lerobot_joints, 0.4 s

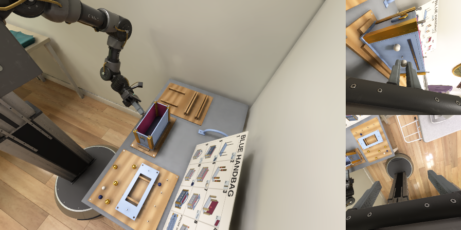R joints 136 27 -95 137 -68 39 -154, 336 -154 516, 0 0 -100, 0 -100 0, 110. L joints -3 59 -91 97 72 8 111, 306 377 86, 93 -30 -22, 4 -51 86, 14. Torso joints 860. Camera 676 56 735, -29 50 -82, 85 53 2
{"right_j1.pos": 136.2, "right_j2.pos": 26.9, "right_j3.pos": -94.9, "right_j4.pos": 136.7, "right_j5.pos": -68.2, "right_j6.pos": 39.4, "right_j7.pos": -154.1, "right_grip.pos": 100, "left_j1.pos": -3.5, "left_j2.pos": 59.3, "left_j3.pos": -90.8, "left_j4.pos": 96.6, "left_j5.pos": 72.4, "left_j6.pos": 7.9, "left_j7.pos": 110.9, "left_grip.pos": 13, "t1.pos": 860.0}

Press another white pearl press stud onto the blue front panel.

{"right_j1.pos": 136.3, "right_j2.pos": 27.0, "right_j3.pos": -94.9, "right_j4.pos": 136.7, "right_j5.pos": -68.3, "right_j6.pos": 39.5, "right_j7.pos": -154.1, "right_grip.pos": 100, "left_j1.pos": -5.9, "left_j2.pos": 58.1, "left_j3.pos": -87.9, "left_j4.pos": 95.6, "left_j5.pos": 73.5, "left_j6.pos": 7.8, "left_j7.pos": 111.7, "left_grip.pos": 0, "t1.pos": 859.3}
